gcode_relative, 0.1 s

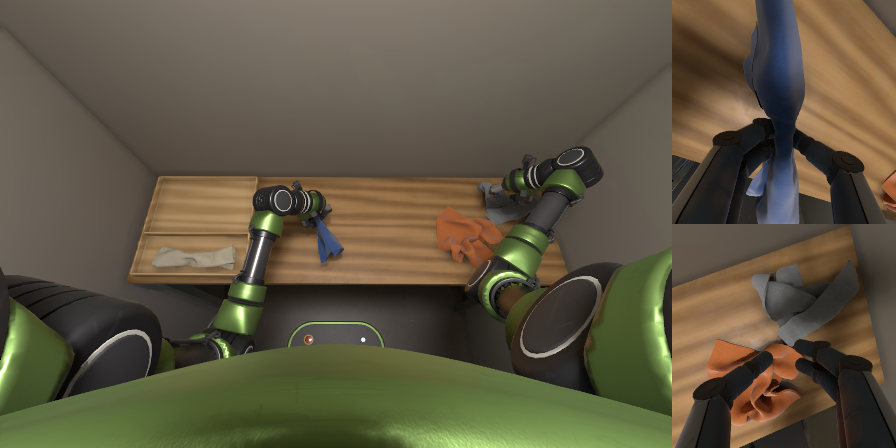R 524 -519 143, 13 -17 -98, -27 -95 13, 23, tips 0 -21 146, 12 19 147, -12 19 147. L 470 57 106, 9 -12 -99, 43 -89 15, 0, tips 0 9 143, 12 -4 144, -12 -3 146. Base. Head 0 66. Camera 93 -1 918, 41 0 -91, 0 -100 0

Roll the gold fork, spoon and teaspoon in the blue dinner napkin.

T1 G91 G1 X0.0 Y0.0 Z0.0 A0.0 B0.0 C0.0 S22.7
T2 G91 G1 X-0.4 Y15.9 Z0.7 A-0.7 B-0.4 C2.7 S0.0
